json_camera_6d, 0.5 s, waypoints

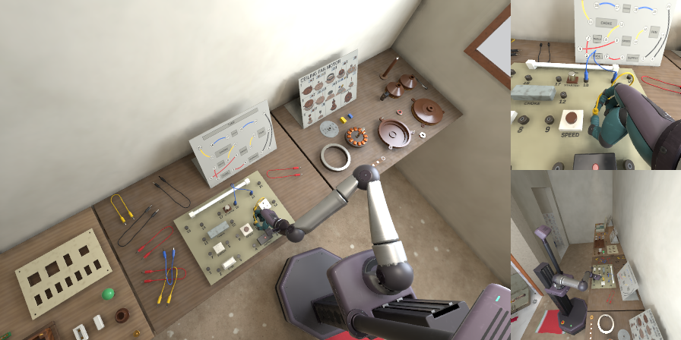R 0 245 1288, -57 45 69, -27 -89 36, 1, tips 17 34 106, 19 56 109, 7 45 63, -11 43 56, -22 41 51. Base. Camera 1323, 9 -40 -91
{"arm": {"position": [0.000, 0.245, 1.288], "rotation": [-0.777, -0.022, -0.630, -0.268, -0.893, 0.362], "gripper": 0.001, "thumb": [0.017, 0.034, 0.106], "index": [0.019, 0.056, 0.109], "middle": [0.007, 0.045, 0.063], "ring": [-0.011, 0.043, 0.056], "little": [-0.022, 0.041, 0.051]}, "base": [0.000, 0.000, 0.000]}

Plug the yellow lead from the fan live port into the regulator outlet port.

{"arm": {"position": [-0.002, 0.249, 1.295], "rotation": [-0.777, -0.022, -0.630, -0.268, -0.893, 0.361], "gripper": 0.000, "thumb": [0.019, 0.049, 0.098], "index": [0.022, 0.041, 0.100], "middle": [0.007, 0.045, 0.063], "ring": [-0.011, 0.043, 0.056], "little": [-0.022, 0.041, 0.051]}, "base": [0.000, 0.000, 0.000]}
